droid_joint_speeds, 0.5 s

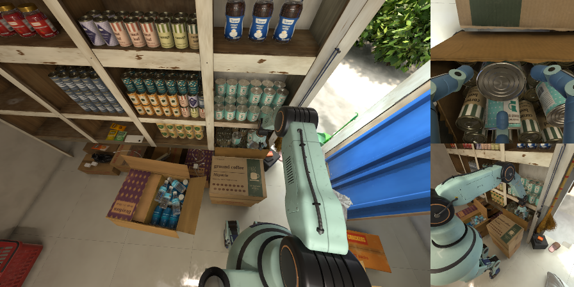R joints 4 73 68 2 25 -66, 597 -49 197, 12 0 -99, 50 86 6, 81, tips 0 -49 146, 42 24 147, -42 24 146. Torso joints 288. Base. Camera 40 213 1079, 52 2 -85, 4 -100 0

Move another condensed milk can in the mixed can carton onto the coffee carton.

[0.00, 0.03, -0.06, -0.01, 0.05, 0.01, 0.43, 0.000, 0.000, 0.000, 0.000, 0.000, 0.000, 0.000, 0.000, 0.000, 0.000, 0.000, 0.000, 0.000]
